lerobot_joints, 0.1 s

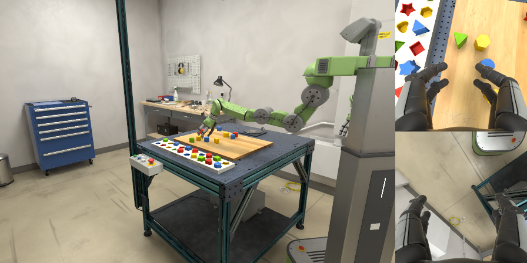R joints 24 -20 96 39 115 154 0, 451 -364 89, 0 0 -100, 0 100 0, 126, tips 18 -74 147, 18 74 147, -18 74 147, -18 -74 147. L joints 47 30 55 19 27 -88 114, 554 692 98, 35 35 -87, 70 -71 -1, 52, tips 18 34 147, 18 -34 147, -18 -33 146, -18 34 147. Torso joints 643. Base. Camera -969 904 523, 96 -11 -25, -11 -99 -1
{"right_j1.pos": 24.4, "right_j2.pos": -20.3, "right_j3.pos": 96.1, "right_j4.pos": 39.3, "right_j5.pos": 114.9, "right_j6.pos": 153.9, "right_j7.pos": 0.5, "right_grip.pos": 100, "right_thumb_x.pos": 18.4, "right_thumb_y.pos": -73.8, "right_thumb_z.pos": 146.7, "right_index_x.pos": 18.4, "right_index_y.pos": 73.7, "right_index_z.pos": 146.7, "right_middle_x.pos": -18.4, "right_middle_y.pos": 73.7, "right_middle_z.pos": 146.7, "right_ring_x.pos": -18.4, "right_ring_y.pos": -73.7, "right_ring_z.pos": 146.7, "left_j1.pos": 46.5, "left_j2.pos": 29.9, "left_j3.pos": 54.7, "left_j4.pos": 19.0, "left_j5.pos": 26.6, "left_j6.pos": -88.0, "left_j7.pos": 113.6, "left_grip.pos": 41, "left_thumb_x.pos": 18.3, "left_thumb_y.pos": 34.0, "left_thumb_z.pos": 146.7, "left_index_x.pos": 18.4, "left_index_y.pos": -33.9, "left_index_z.pos": 146.5, "left_middle_x.pos": -18.4, "left_middle_y.pos": -33.4, "left_middle_z.pos": 146.2, "left_ring_x.pos": -18.4, "left_ring_y.pos": 34.1, "left_ring_z.pos": 146.9, "t1.pos": 642.7, "forward.pos": 0.0, "left.pos": 0.0, "turn_left.pos": 0.0}

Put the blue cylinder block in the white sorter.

{"right_j1.pos": 24.4, "right_j2.pos": -20.4, "right_j3.pos": 96.2, "right_j4.pos": 39.3, "right_j5.pos": 114.8, "right_j6.pos": 154.0, "right_j7.pos": 0.4, "right_grip.pos": 100, "right_thumb_x.pos": 18.4, "right_thumb_y.pos": -73.8, "right_thumb_z.pos": 146.7, "right_index_x.pos": 18.4, "right_index_y.pos": 73.6, "right_index_z.pos": 146.7, "right_middle_x.pos": -18.4, "right_middle_y.pos": 73.6, "right_middle_z.pos": 146.7, "right_ring_x.pos": -18.4, "right_ring_y.pos": -73.6, "right_ring_z.pos": 146.7, "left_j1.pos": 42.9, "left_j2.pos": 40.4, "left_j3.pos": 44.3, "left_j4.pos": 15.3, "left_j5.pos": 25.8, "left_j6.pos": -83.0, "left_j7.pos": 109.7, "left_grip.pos": 41, "left_thumb_x.pos": 18.3, "left_thumb_y.pos": 33.6, "left_thumb_z.pos": 146.8, "left_index_x.pos": 18.4, "left_index_y.pos": -33.6, "left_index_z.pos": 146.6, "left_middle_x.pos": -18.4, "left_middle_y.pos": -33.8, "left_middle_z.pos": 146.3, "left_ring_x.pos": -18.4, "left_ring_y.pos": 34.4, "left_ring_z.pos": 147.0, "t1.pos": 642.7, "forward.pos": 0.2, "left.pos": -0.1, "turn_left.pos": 0.0}
